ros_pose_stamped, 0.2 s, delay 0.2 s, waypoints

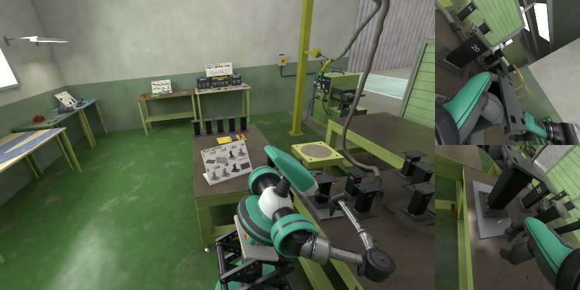R 478 52 113, -1 0 -100, 65 76 0, 22, tips 15 28 124, 24 66 125, 6 65 126, -10 40 66, -21 39 60. L 530 224 215, 3 -99 11, -100 -2 7, 69, tips 6 -4 124, 18 -87 125, 3 -88 126, -13 -90 122, -28 -105 102. Base. Camera -235 -795 1075, 7 89 -44, 99 -12 -8
right_pose: {position: {x: 0.4784, y: 0.0523, z: 0.1129}, orientation: {x: -0.344, y: -0.939, z: 0.001, w: 0.004}}
right_gripper: {position: 0.0220}
right_thumb: {thumb_x: 0.0150, thumb_y: 0.0284, thumb_z: 0.1242}
right_index: {index_x: 0.0236, index_y: 0.0656, index_z: 0.1255}
right_middle: {middle_x: 0.0059, middle_y: 0.0652, middle_z: 0.1255}
right_ring: {ring_x: -0.0097, ring_y: 0.0403, ring_z: 0.0659}
right_little: {little_x: -0.0213, little_y: 0.0389, little_z: 0.0598}
left_pose: {position: {x: 0.5304, y: 0.2244, z: 0.2150}, orientation: {x: 0.494, y: -0.448, z: 0.518, w: 0.536}}
left_gripper: {position: 0.0688}
left_thumb: {thumb_x: 0.0058, thumb_y: -0.0040, thumb_z: 0.1236}
left_index: {index_x: 0.0181, index_y: -0.0869, index_z: 0.1253}
left_middle: {middle_x: 0.0034, middle_y: -0.0885, middle_z: 0.1255}
left_ring: {ring_x: -0.0126, ring_y: -0.0897, ring_z: 0.1217}
left_little: {little_x: -0.0280, little_y: -0.1048, little_z: 0.1019}
base: {forward: 0.0000, left: 0.0000, turn_left: 0.000}

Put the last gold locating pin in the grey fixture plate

right_pose: {position: {x: 0.4761, y: 0.0523, z: 0.1143}, orientation: {x: -0.346, y: -0.938, z: -0.002, w: 0.002}}
right_index: {index_x: 0.0242, index_y: 0.0660, index_z: 0.1255}
right_ring: {ring_x: -0.0098, ring_y: 0.0405, ring_z: 0.0659}
right_little: {little_x: -0.0208, little_y: 0.0391, little_z: 0.0583}
left_pose: {position: {x: 0.5284, y: 0.2246, z: 0.2090}, orientation: {x: 0.496, y: -0.450, z: 0.516, w: 0.534}}
left_gripper: {position: 0.0538}
left_thumb: {thumb_x: 0.0168, thumb_y: -0.0447, thumb_z: 0.1179}
left_index: {index_x: 0.0204, index_y: -0.0641, index_z: 0.1233}
left_middle: {middle_x: 0.0039, middle_y: -0.0770, middle_z: 0.1242}
left_ring: {ring_x: -0.0123, ring_y: -0.0834, ring_z: 0.1217}
left_little: {little_x: -0.0282, little_y: -0.1025, little_z: 0.1037}
